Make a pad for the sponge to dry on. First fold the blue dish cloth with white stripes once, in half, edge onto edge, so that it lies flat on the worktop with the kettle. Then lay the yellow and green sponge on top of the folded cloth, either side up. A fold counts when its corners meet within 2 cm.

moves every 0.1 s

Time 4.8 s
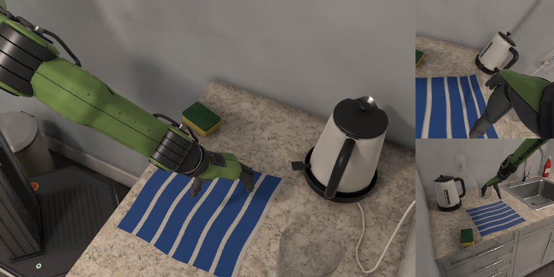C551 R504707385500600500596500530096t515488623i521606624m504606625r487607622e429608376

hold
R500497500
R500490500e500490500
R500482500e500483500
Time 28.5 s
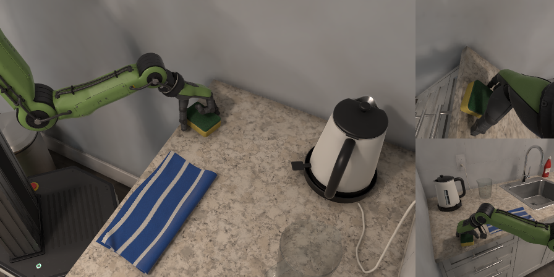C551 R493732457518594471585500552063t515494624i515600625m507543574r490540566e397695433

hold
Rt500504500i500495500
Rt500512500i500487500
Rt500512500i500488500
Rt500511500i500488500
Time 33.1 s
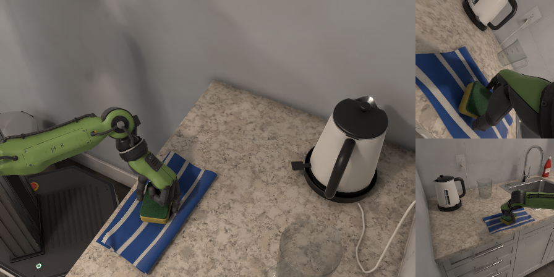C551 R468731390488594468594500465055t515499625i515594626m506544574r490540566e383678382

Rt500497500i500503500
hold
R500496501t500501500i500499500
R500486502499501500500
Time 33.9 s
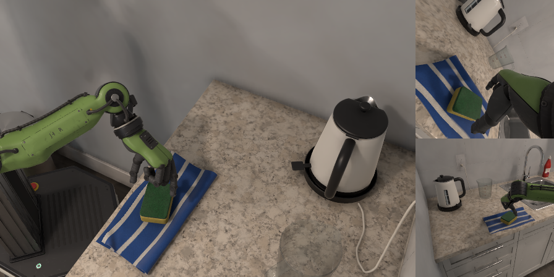C551 R466713392487591461593497463059t515497624i515597625m506544574r490540566e386675379

R487461503494502500500
R487469502495502500500
R491478501496502501500
R496489500
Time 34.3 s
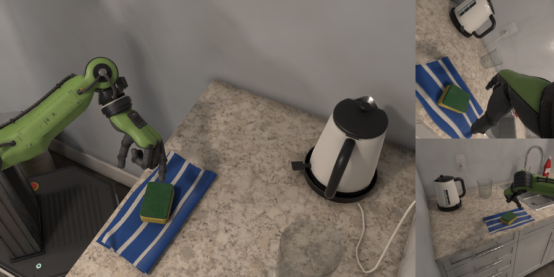C551 R462701393486589456592495461059t515497624i515597625m506544574r490540566e389671376

R499497500
hold
hold
hold
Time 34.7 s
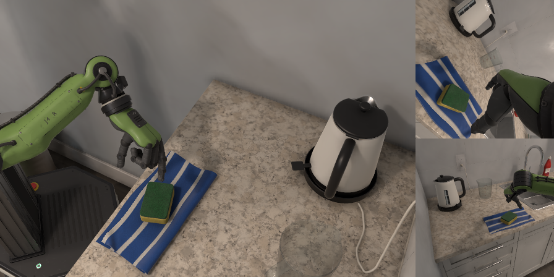C551 R461701393486589456592495460059t515497624i515597625m506544574r490540566e389671376

hold
hold
hold
hold
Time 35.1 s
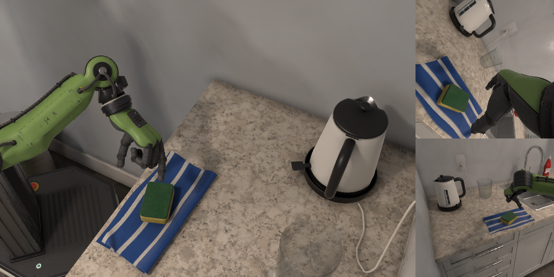C551 R461701393486588456592495460059t515497624i515597625m506544574r490540566e389671376

done
